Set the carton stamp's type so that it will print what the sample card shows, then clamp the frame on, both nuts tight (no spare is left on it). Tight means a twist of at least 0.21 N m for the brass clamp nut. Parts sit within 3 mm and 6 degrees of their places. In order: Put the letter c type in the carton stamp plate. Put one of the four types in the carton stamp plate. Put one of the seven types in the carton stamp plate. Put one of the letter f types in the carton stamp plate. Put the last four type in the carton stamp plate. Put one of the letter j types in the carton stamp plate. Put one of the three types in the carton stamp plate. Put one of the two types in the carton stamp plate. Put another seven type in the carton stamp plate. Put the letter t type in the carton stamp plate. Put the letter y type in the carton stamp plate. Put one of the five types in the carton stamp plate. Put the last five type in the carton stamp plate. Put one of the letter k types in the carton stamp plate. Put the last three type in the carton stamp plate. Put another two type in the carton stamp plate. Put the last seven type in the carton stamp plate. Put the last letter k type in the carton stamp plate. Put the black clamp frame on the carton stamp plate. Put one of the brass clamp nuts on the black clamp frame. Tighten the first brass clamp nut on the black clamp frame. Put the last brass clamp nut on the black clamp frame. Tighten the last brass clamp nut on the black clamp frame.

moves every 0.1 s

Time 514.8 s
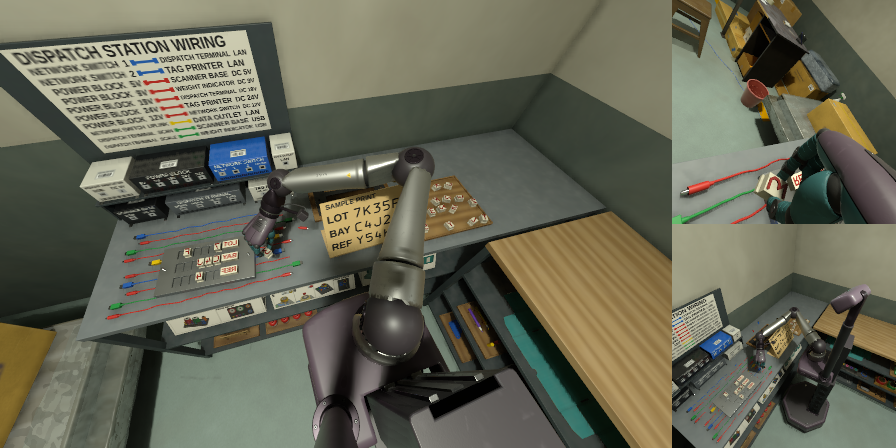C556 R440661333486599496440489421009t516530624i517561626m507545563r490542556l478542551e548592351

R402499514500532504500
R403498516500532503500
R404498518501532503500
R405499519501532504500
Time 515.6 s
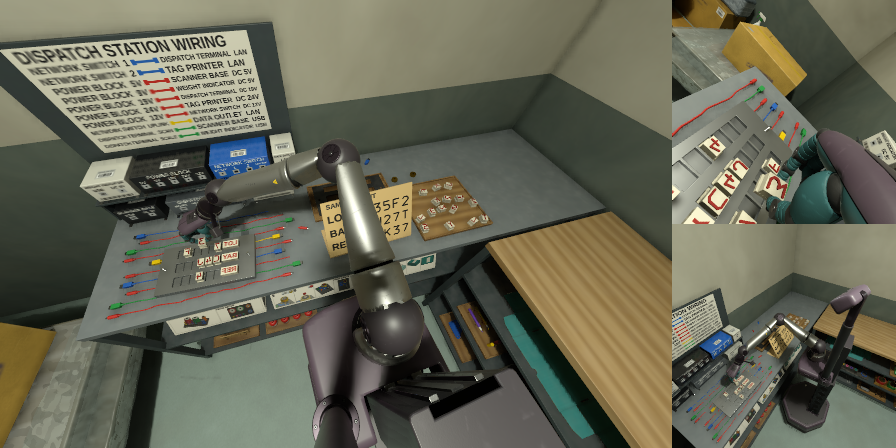C556 R385664345484598507405486471009t517530624i517561626m507545563r490543556l478542551e503584348

R463540510501513503500
R480538506501508502500
R492526503
hold
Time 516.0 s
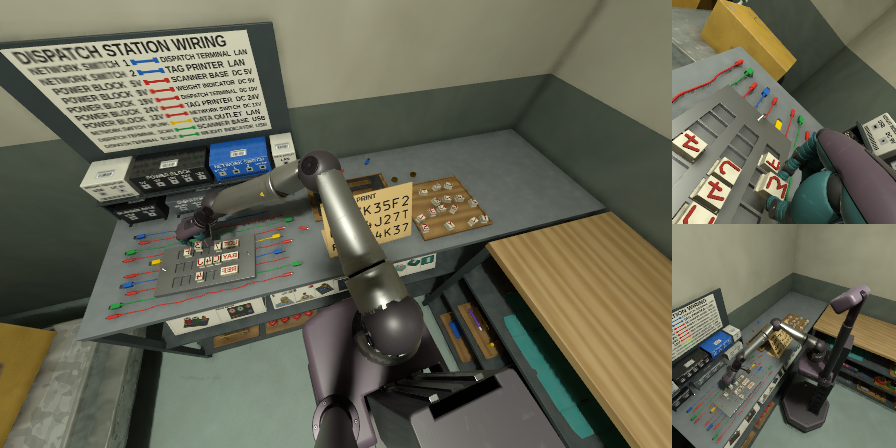C556 R378675347483598509403485479009t517530624i517561626m507545563r490543556l478542551e493589345

R500506500
hold
R501500499
hold
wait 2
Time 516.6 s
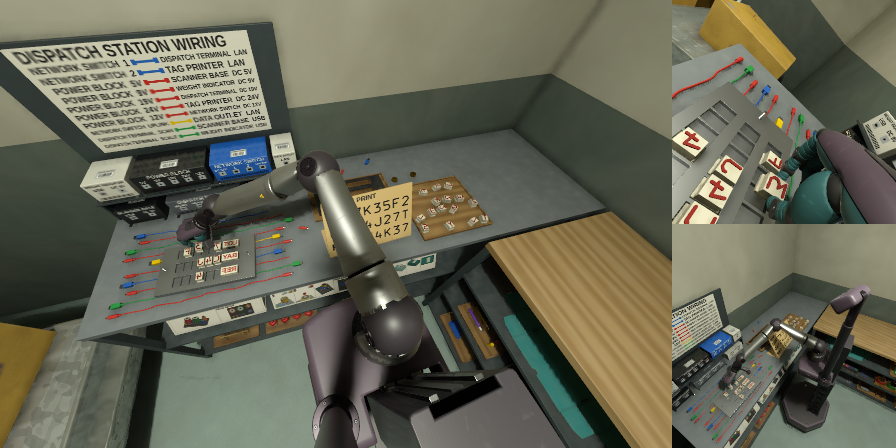C556 R378676348483598509403485479009t517530624i517561626m507545563r490543556l478542551e492590345

R502499499
R503499499
hold
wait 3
R501504501
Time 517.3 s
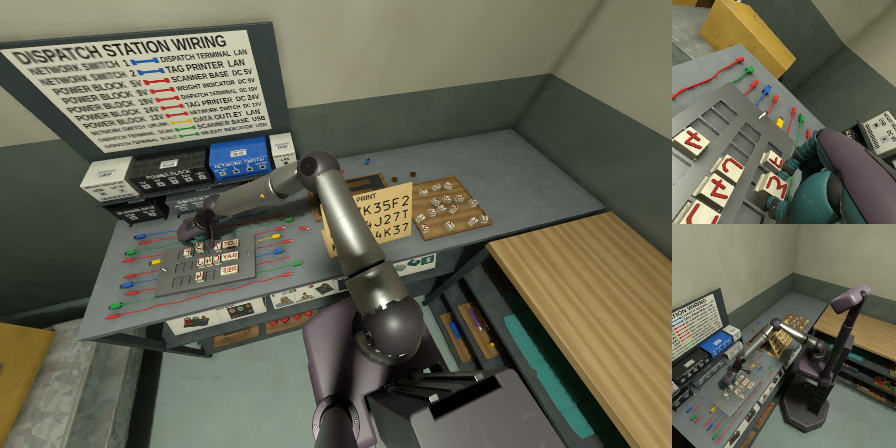C556 R378676347483598509403485479009t517530624i517561626m507545563r490543556l478542551e492589345

R500509503500499501500
R500512503
R500512502
R500510500
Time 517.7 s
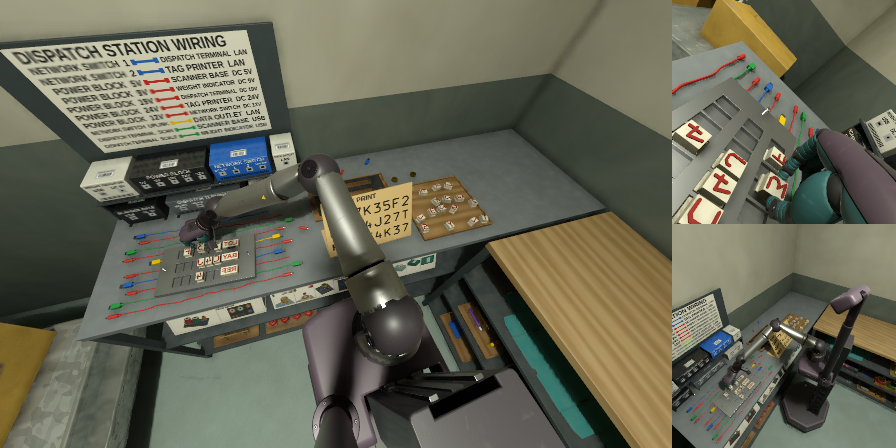C556 R378679348482598509404484479009t517530624i517561626m507545563r490543556l478542551e492593346

R501507499
R504505497
R506502496500500499500
R505502497498500496500
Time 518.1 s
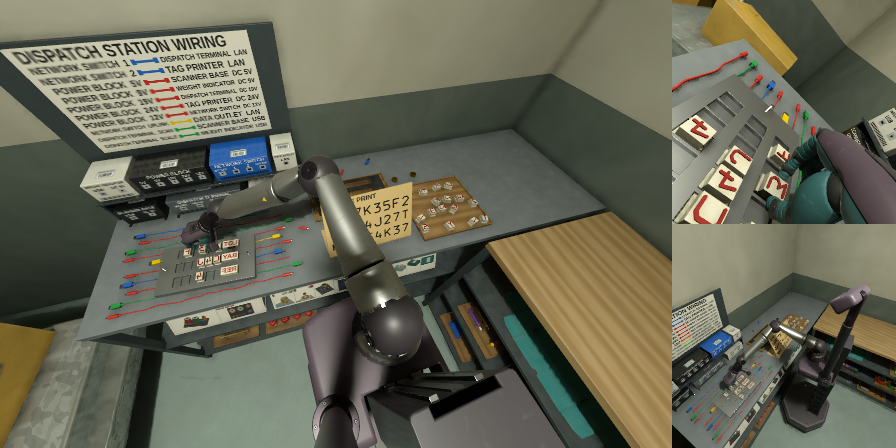C556 R378681348482598509404484478008t517530624i517561626m507545563r490543556l478542551e492594346

R502503499496500492500
R498506501494500487500
R496507502492500484500
R497506501494500486500
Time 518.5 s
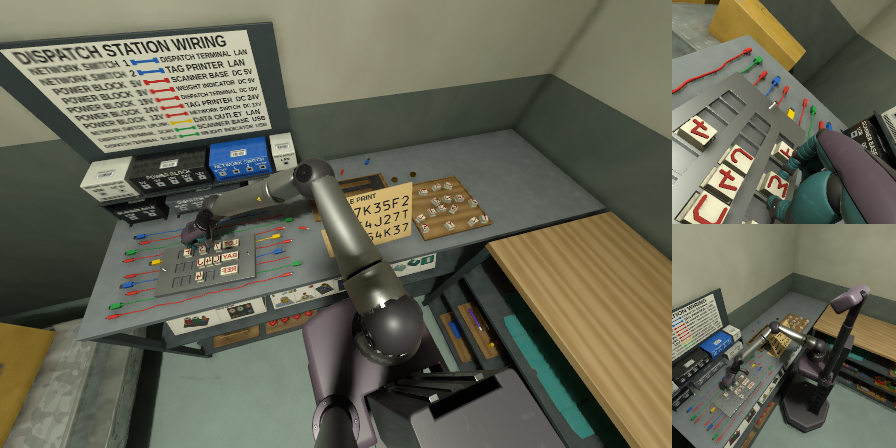C556 R378683348492600504402493479008t516531624i516562626m507545563r490543556l478542551e488596345

hold
hold
R501501499499500499500
hold
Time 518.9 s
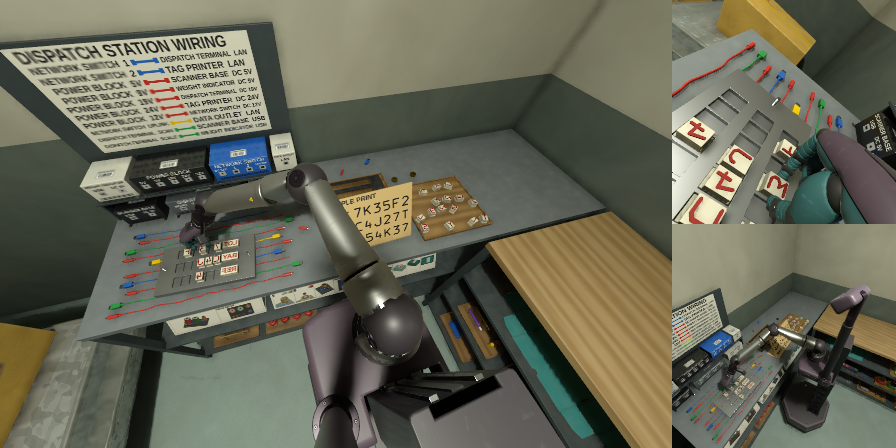C556 R378683348500600501402500479008t516531624i516562626m507545563r490543556l478542551e485597344

hold
Rt501512497i501487496
Rt500504499i500495499
R501500499t500499500i500501500
R501498500t500497500i500503500
R501486500t500496500i500505500
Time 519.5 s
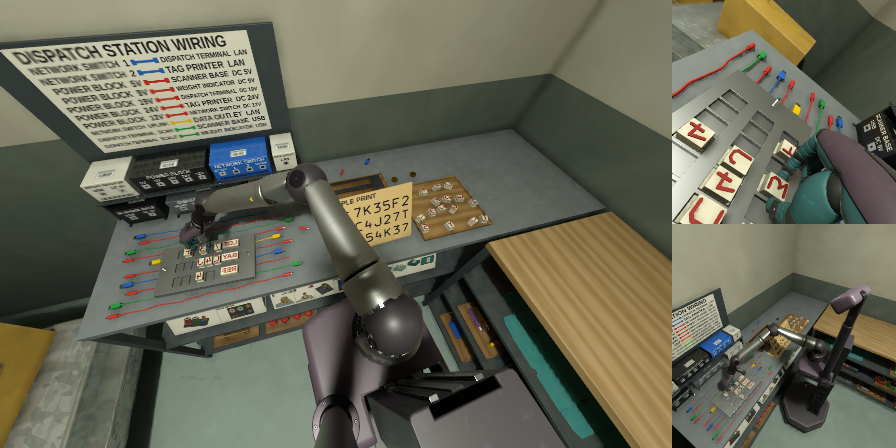C556 R378683348500600500402500479011t516528624i516564626m507545563r490543556l478542551e485598344

R501470500t500488500i500513500m500499505r500498503l500498504
R504449500t500492500i500510500m500499506r500497504l500499503
R510435501500502500500t499495500i499506499m500500506r500498506l501498506
R526425505501504500500m500500506
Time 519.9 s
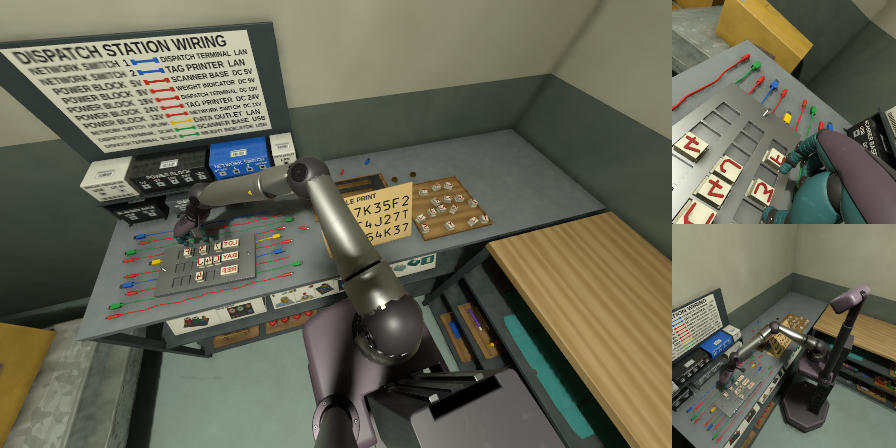C556 R378672348500600500402500480025t516519624i516575626m507544568r490540560l478540555e487590343

R543423507501507500500m500499505l500500503
R553432509501509500500r500500502l500500502
R555443509500509500500m499500502r500500502l500500502
R553453509500509500500r500500502
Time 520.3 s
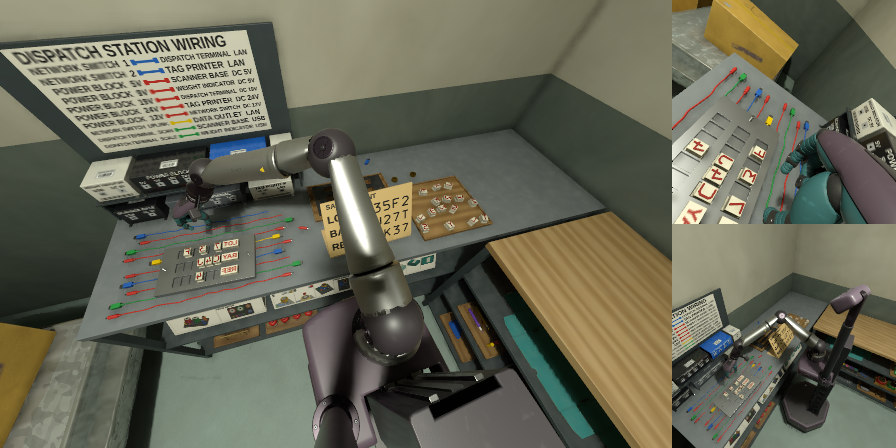C556 R391650351499600501401499487025t515519624i515575625m506543573r490540564l479539558e502572341

R551458510500508499500i500499500m500500501r500500502
R551460509500509499500
R551460509500508499500
R551460509500509500500
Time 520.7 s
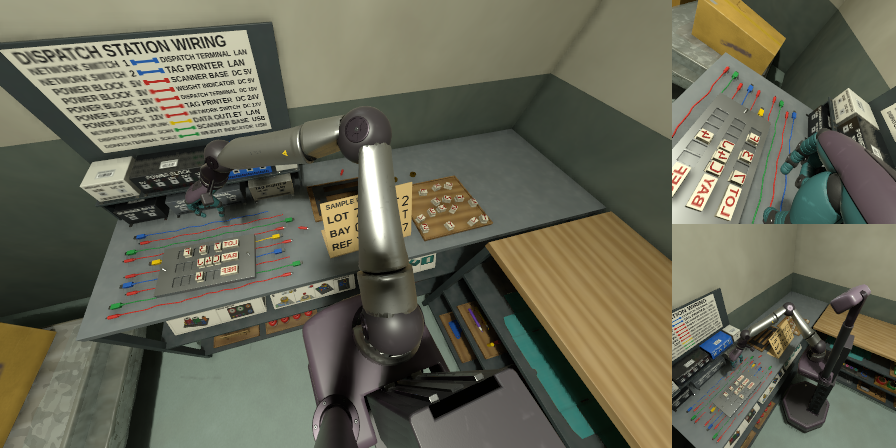C556 R406638354499600502400500497025t515519624i515574625m506543574r490540566l479539559e516560337

R553459510500509500500
R564454512501511500500
R578451513501513499500e566467461
R590460515501516499500e572471456
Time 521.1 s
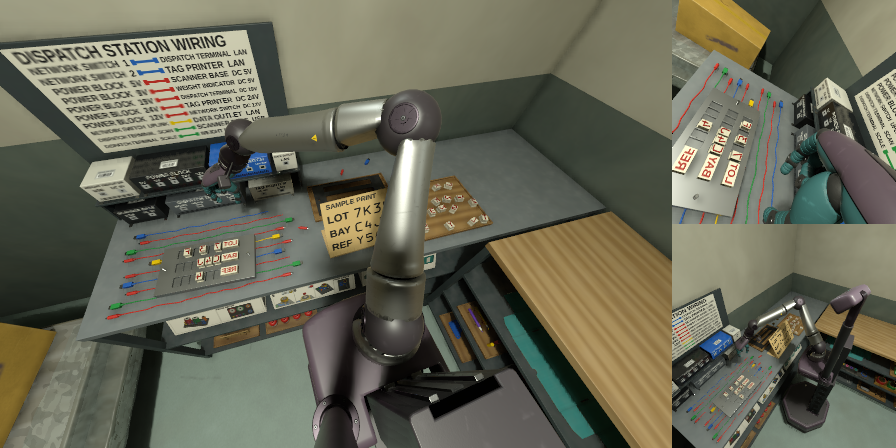C556 R421626357499600502400499506025t515519624i515574625m506543574r490540566l479539559e533549328

R596475517501517499500e570478454
R597489519501517499500e568487455
R597496520501517499500e567496458
R598499520500517499500
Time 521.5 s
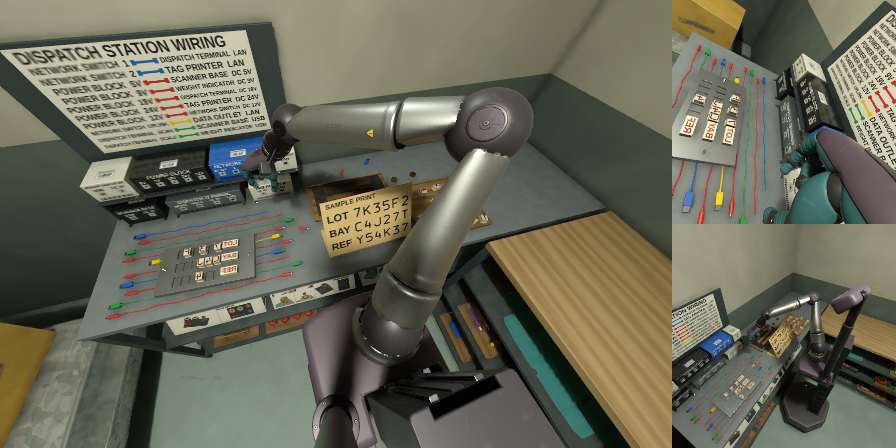C556 R453618363500600504403499525025t515519624i515574625m506543574r490540566l479539559e554544314

R600500520500517499500
R601499519500517499500
R601498519501517499500
R600498519501518499500
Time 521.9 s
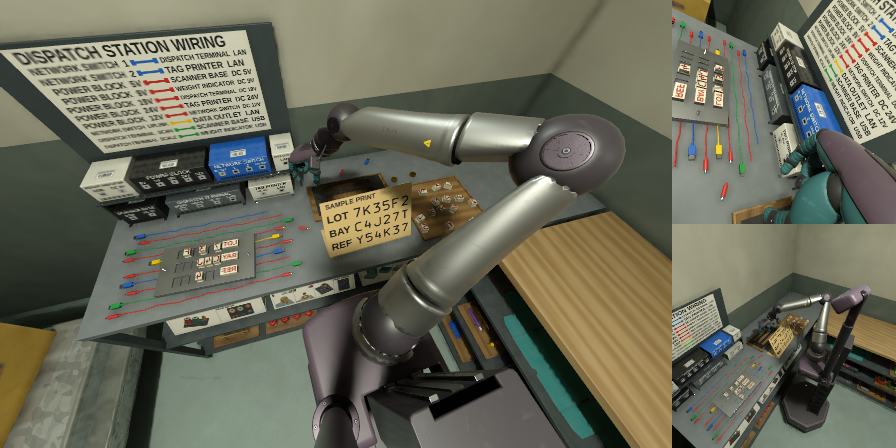C556 R483618369502600504409500542025t515519624i515574625m506543574r490540566l479539559e571545300

R599499519501518499500e543514456
R600500519501518499500e542520461
R600501519501517499500
R600500519501517499500
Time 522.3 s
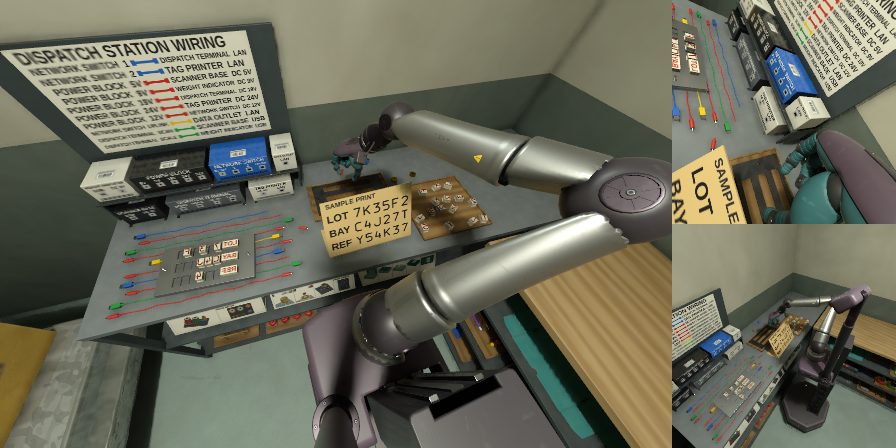C556 R513618375503600505419499559025t515519624i515574625m506543574r490540566l479539559e584550287

R599499519501517499500
R598498520501517498500
R598498521501517498500
R599500521501518498500
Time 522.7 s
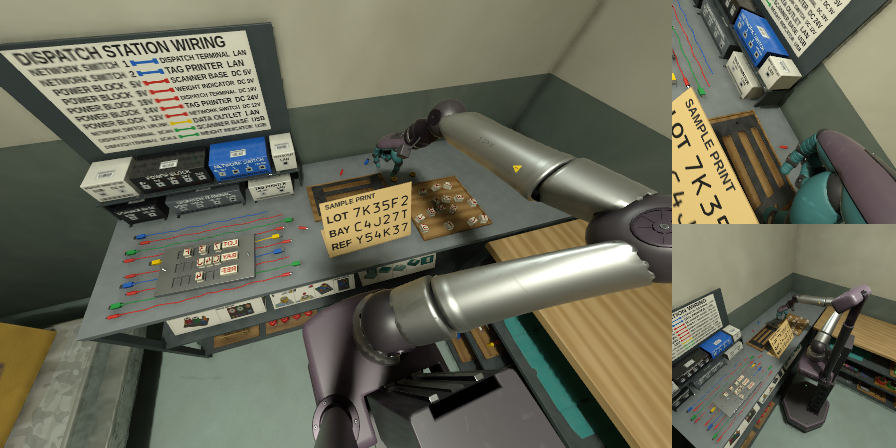C556 R543618381505600506431499572025t515519624i515574625m506543574r490540566l479539559e591555278

R600501521501518499500
R599503519501518499500
R599507518501517499500
R598518519500517498500
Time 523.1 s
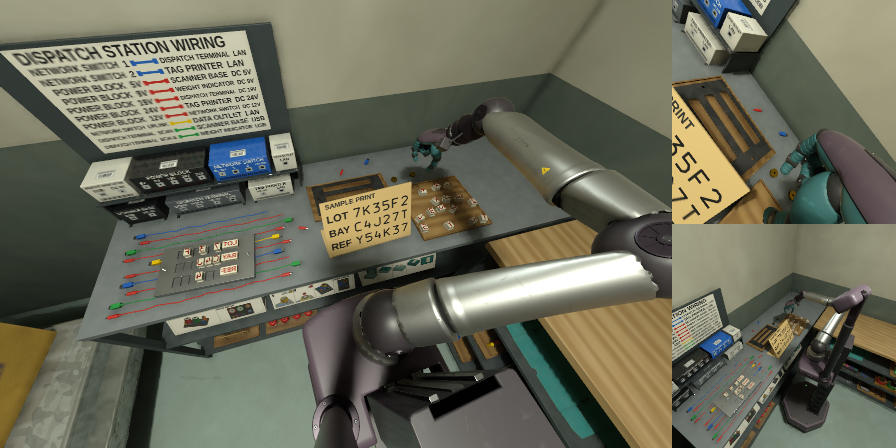C556 R574618388506600505445499584025t515519624i515574625m506543574r490540566l479539559e595560276

R596529519500517498500
R582536518500515498500
R568538515501513498500
R555537512501510498500
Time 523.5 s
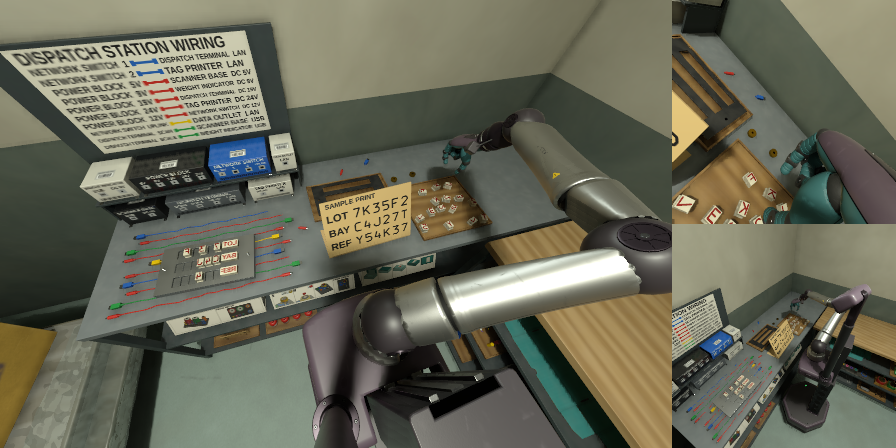C556 R599626392508600504458500591025t515519624i515574625m506543574r490540566l479539559e600567280

R549536511501509498500
R547536510500509499500
R545536510500508499500
R533527506500506499500
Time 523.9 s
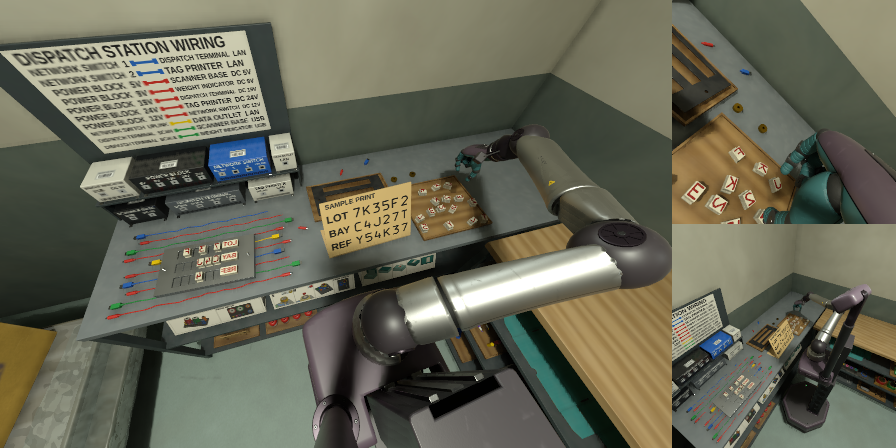C556 R616639396509600503469500595025t515519624i515574625m506543574r490540566l479539559e603575284

R519516503
R507506501
hold
hold
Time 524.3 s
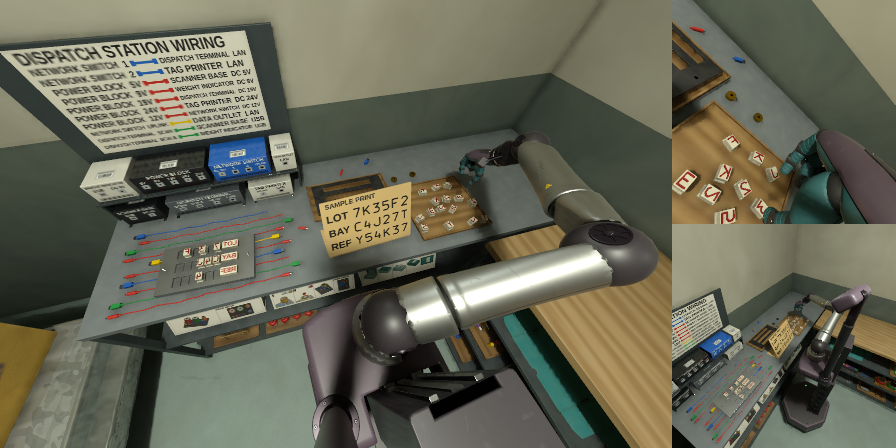C556 R621643397510599503471500596025t515519624i515574625m506543574r490540566l479539559e604578286

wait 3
R498499499
R497500499
hold
hold
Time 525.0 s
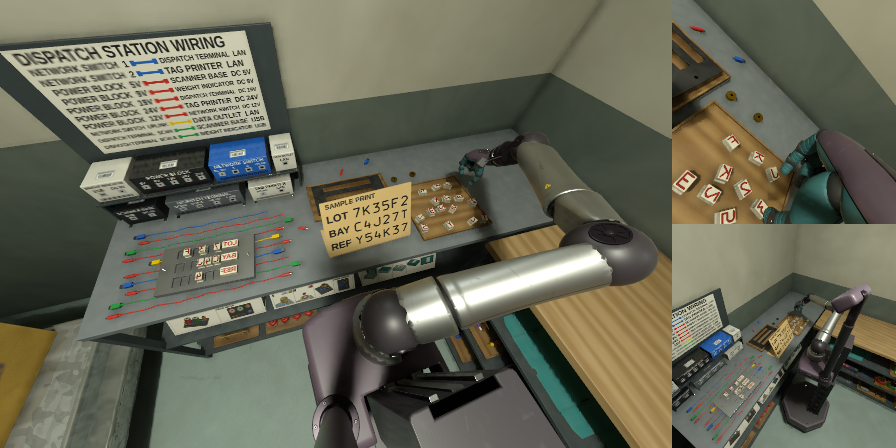C556 R621643397510599503471500596025t515519624i515574625m506543574r490540566l479539559e604578286

R499499499
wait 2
R513510502500503500500
R529523506501506499500
R553543510501510499500
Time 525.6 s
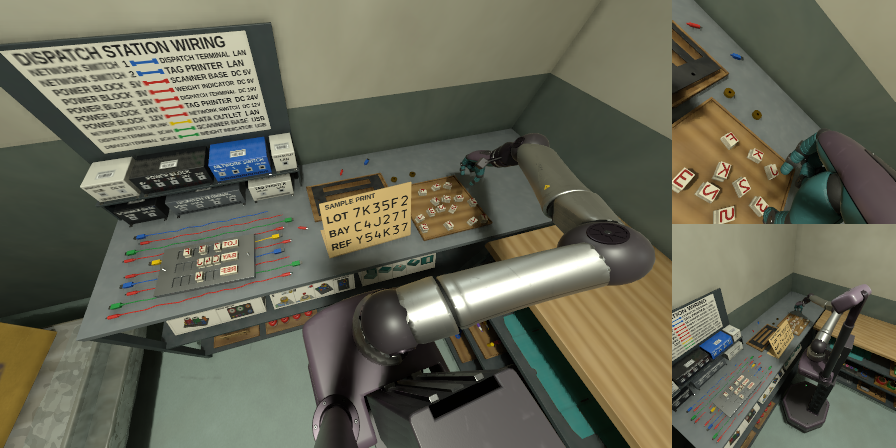C556 R624646398510599503474500596025t515519624i515574625m506543574r490540566l479539559e605580287

R569557513501512499500
R570568512500513499500
R560571510500511499500
R540564506
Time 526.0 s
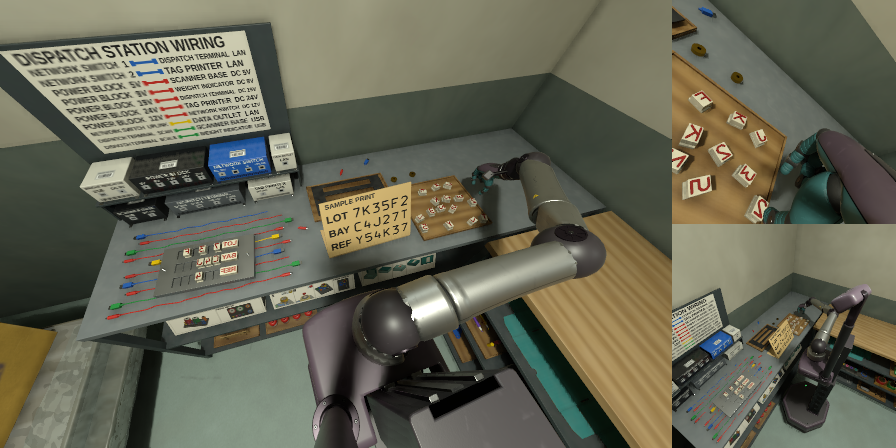C556 R644664401511599502486500599025t515519624i515574625m506543574r490540566l479539559e608596296

R523552503
R510533501500502499500
R503518500
hold
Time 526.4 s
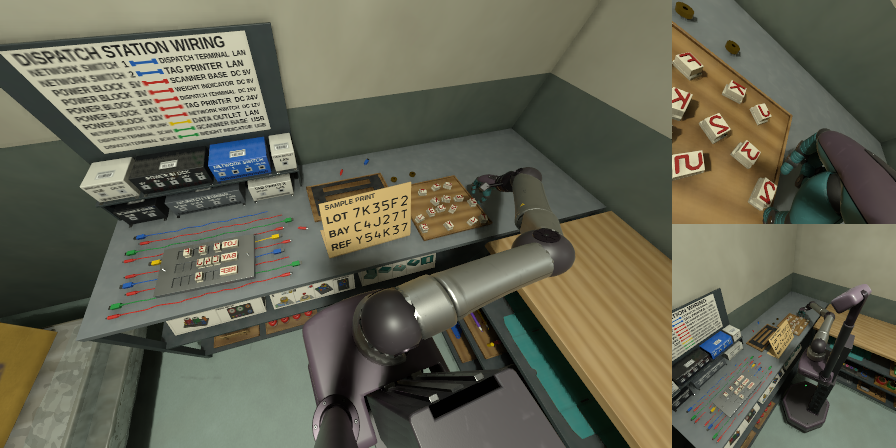C556 R650677402511599501489500599025t515519624i515574625m506543574r490540566l479539559e608605300

hold
hold
hold
R499506500
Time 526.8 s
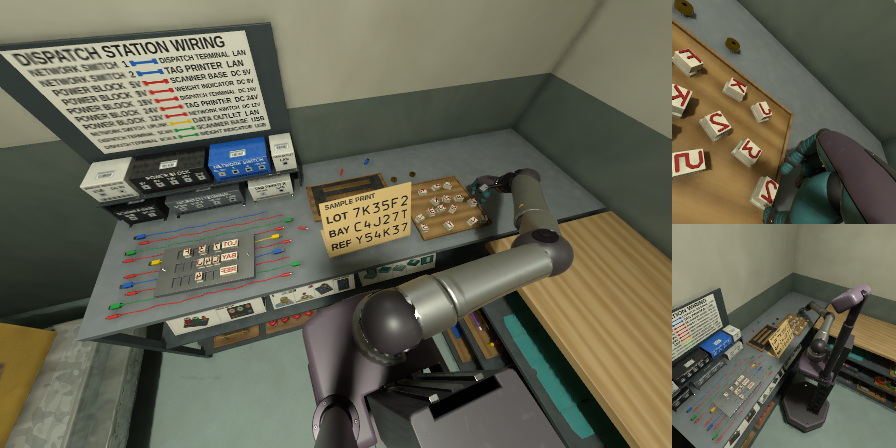C556 R650678402511599501489500599025t515519624i515574625m506543574r490540566l479539559e608606300

R500513501
R500518501
R500517501
R499512500
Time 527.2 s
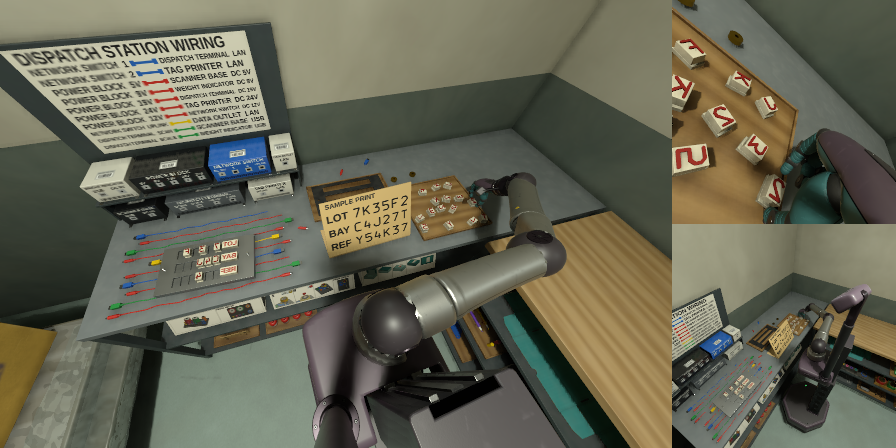C556 R650683403511599501489500599025t515519624i515574625m506543574r490540566l479539559e608609301

hold
hold
hold
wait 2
R499500499t500505500i500496500
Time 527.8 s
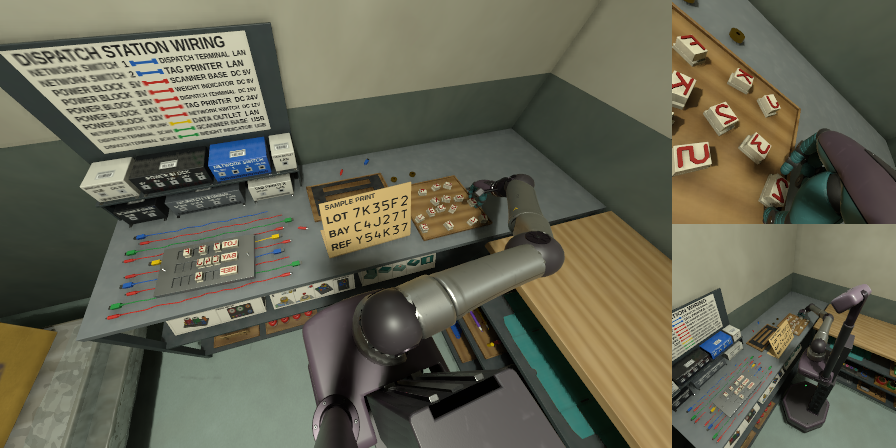C556 R650684403512599501489500599025t515519624i515574625m506543574r490540566l479539559e608610301

hold
R499501499t500505500i500496500
Rt500504500i500496500
Rt500504500i500496500
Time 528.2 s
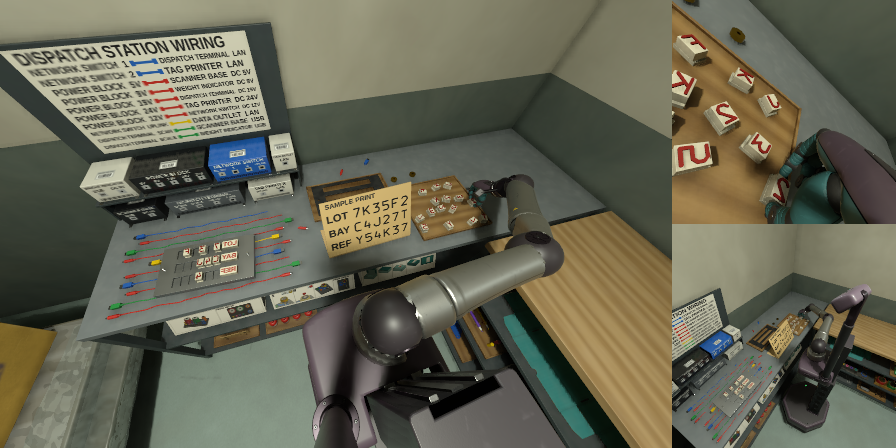C556 R650685403511599501489500599017t515525624i515570625m506543574r490540566l479539559e608610301

R499500499t500504500i500496500
Rt500505500i500496500
R499498499t500501500i500499500
R499488499t501507498i501493498m500500499r500500499l500500499
R499477499t501514496i502487496m500500497r500500497l500500497
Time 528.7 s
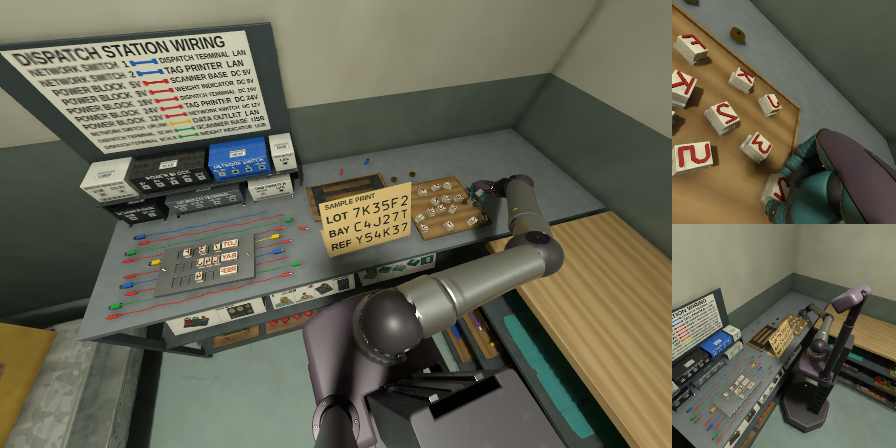C556 R650685403512599501489500599014t515527625i515567625m506543574r490540566l479539559e608610301

R499468499t501517495i502484495l501500497
R499465499m500500497r500500497
R499474499t501517495i502484495m500500497r500500497l501501498
R499484499m500500497l500501498
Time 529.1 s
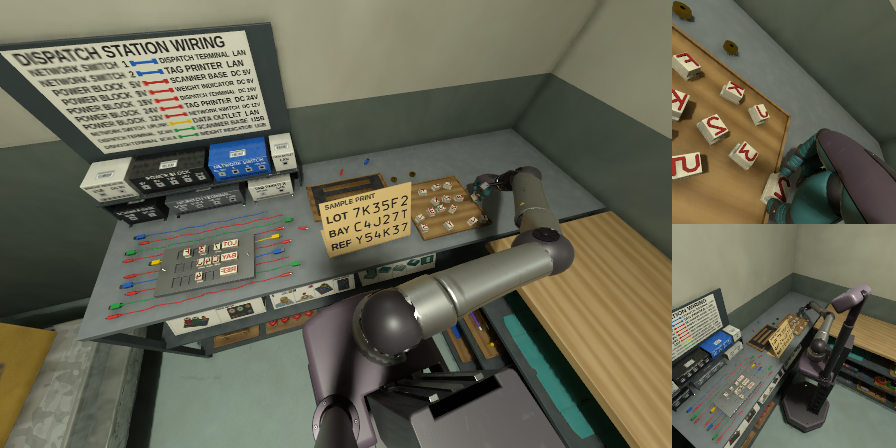C556 R650675403512599501489500599011t515528624i515566625m507544570r490540562l479540556e608604300

Rm500500497r500500497l500500498
Rm500500497l500500498
Rm500500497r500501497l500501498
hold
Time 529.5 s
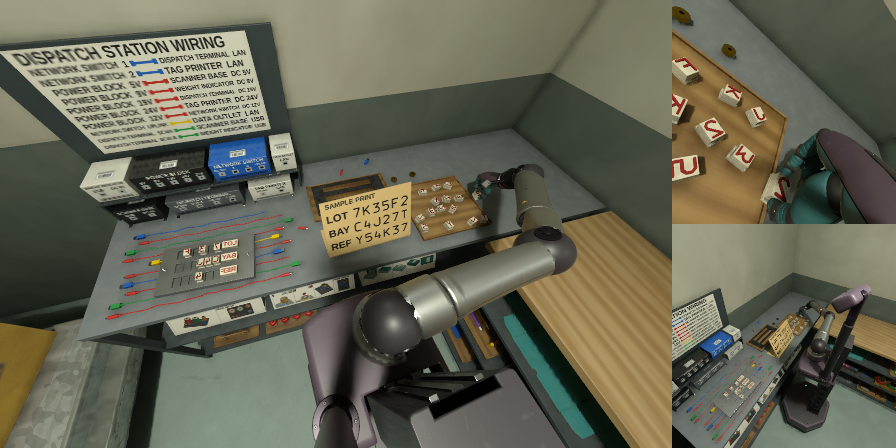C556 R650674403512599501489500599011t515528624i515566625m507544566r490540559l479540553e608604300

Rm500500497r500501498l500501498 B500501500
B500509500
B501523500
Rm500501499r499501499 B502533500
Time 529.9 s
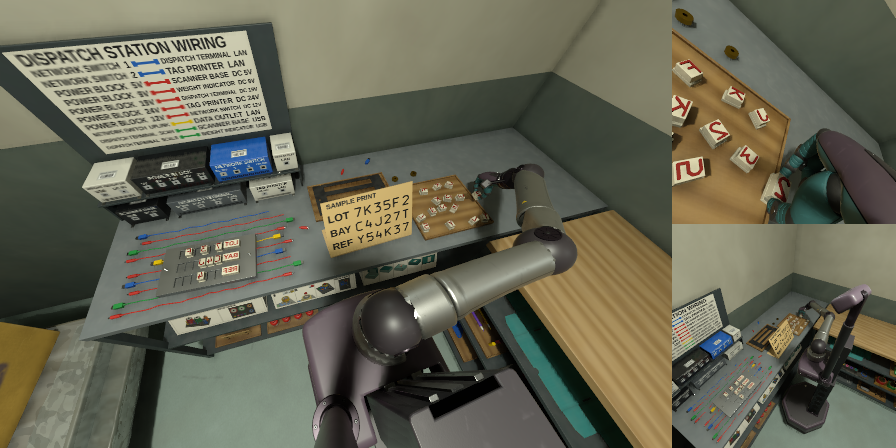C556 R649675403511599501489500599011t515528624i515566625m507544563r491541557l478541551e606603299

B502532500
B501519500
hold
R504502500500500500500
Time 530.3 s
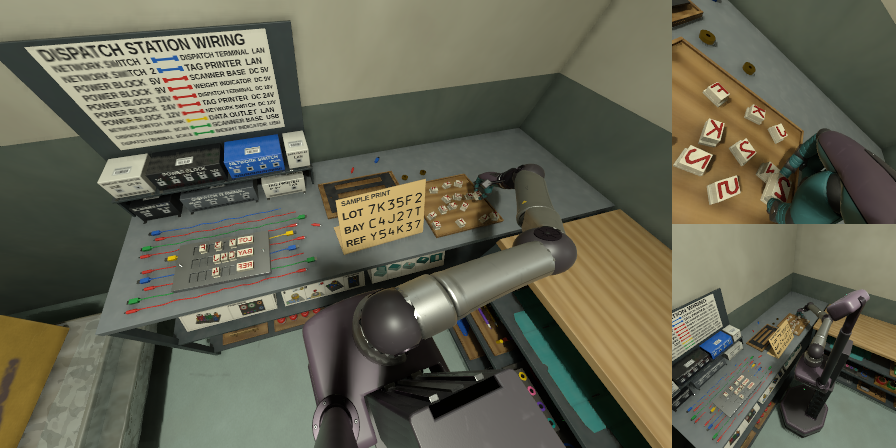C556 R651673403512599501489500599012t515528624i515566625m507545563r490542556l478541551e609604300

hold
hold
hold
hold
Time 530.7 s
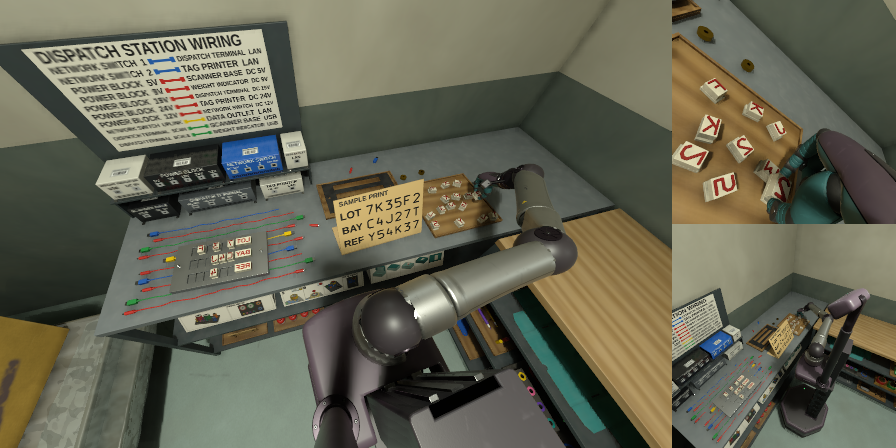C556 R650674403512599501489500599012t515528624i515566625m507545563r490542556l478541551e608603300

hold
hold
Re498495503
Re496489506
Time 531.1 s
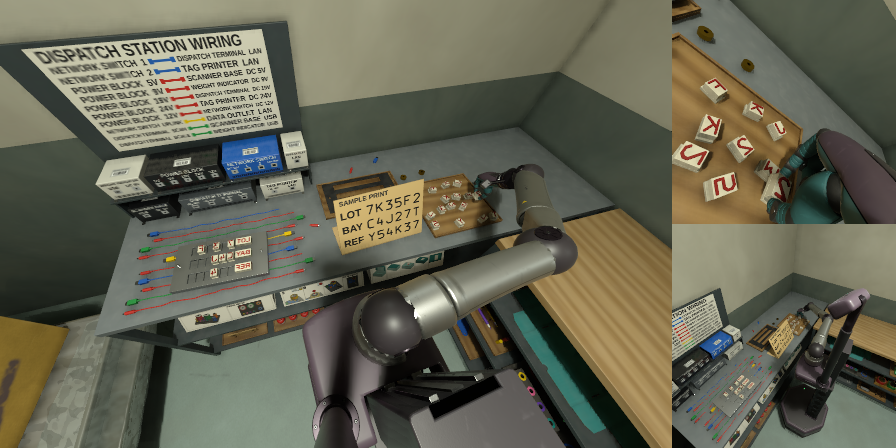C556 R650674403512599501489500599012t515528624i515566625m507545563r490542556l478541551e607603300

Re494484509
Re492482510
Re492483512
Re492485510
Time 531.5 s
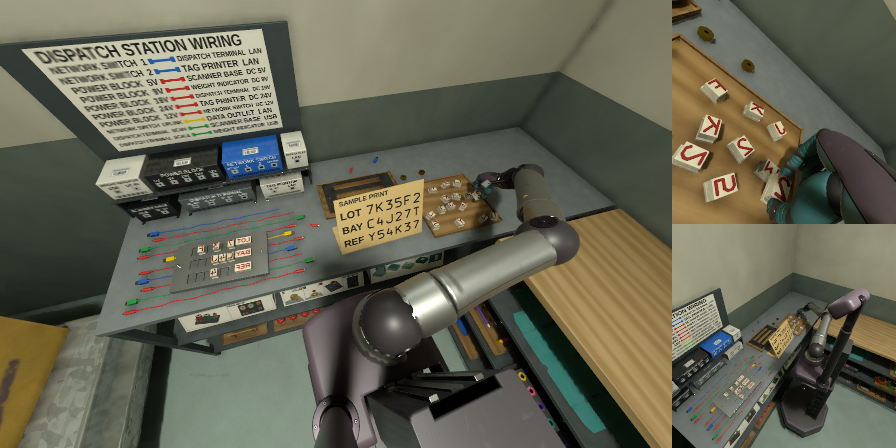C556 R650674403512599501489500599012t515529624i515566625m507545563r490542556l478541551e606598303

hold
hold
hold
hold
hold
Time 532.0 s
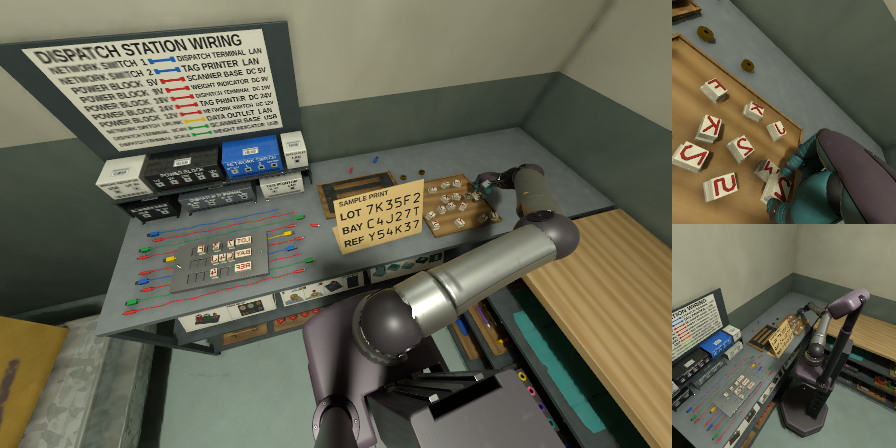C556 R650674403512599501489500599012t515529624i515566625m507545563r490542556l478541551e604595304

hold
R499499499
Re505510494
Re507515490
Re510523487
Re509524487
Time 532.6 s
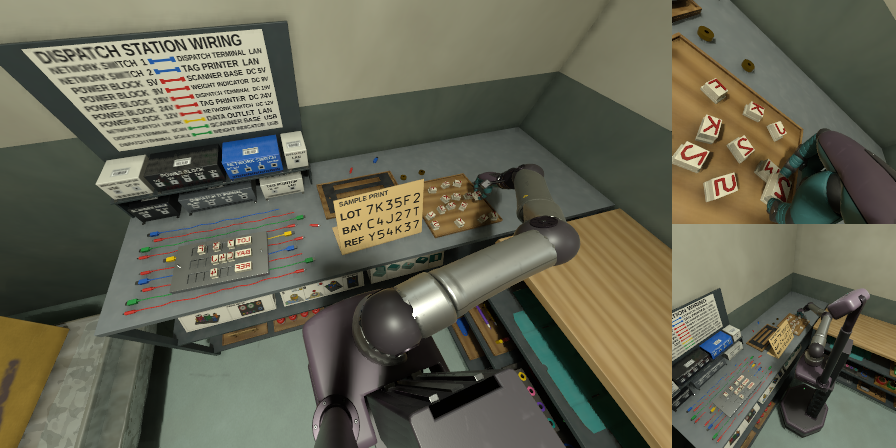C556 R650674403512599501489500599012t515529624i515566625m507545563r490542556l478541551e606599302

Re509527490
Re507527489
Re506530490
Re505532491
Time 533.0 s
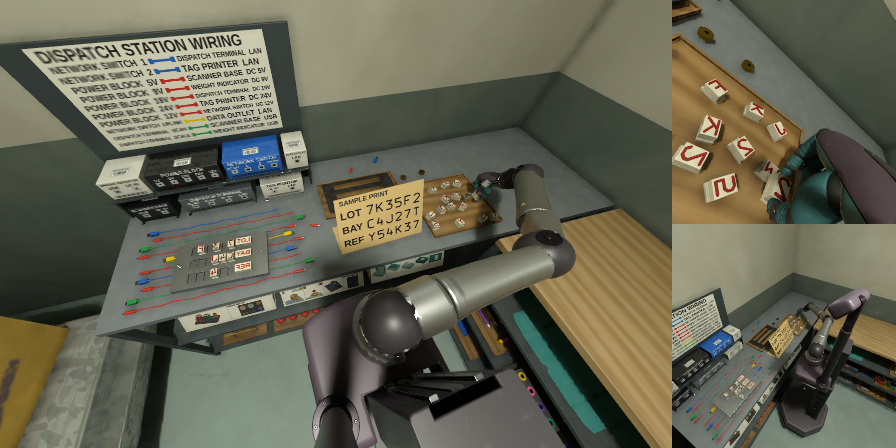C556 R650674403512599501489500599012t515529624i515566625m507545563r490542556l478541551e608607299

Re504529495
hold
hold
hold
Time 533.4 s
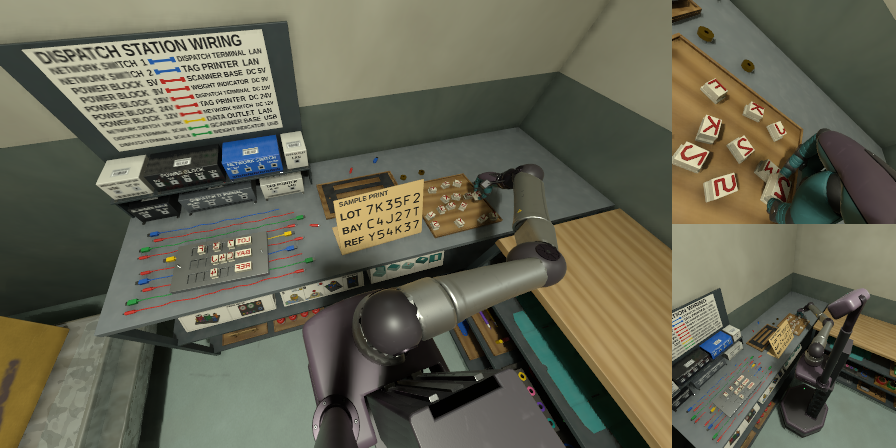C556 R650674403512599501489500599012t515529624i515566625m507545563r490542556l478541551e609614297

hold
hold
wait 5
Re496474507
Re492454515
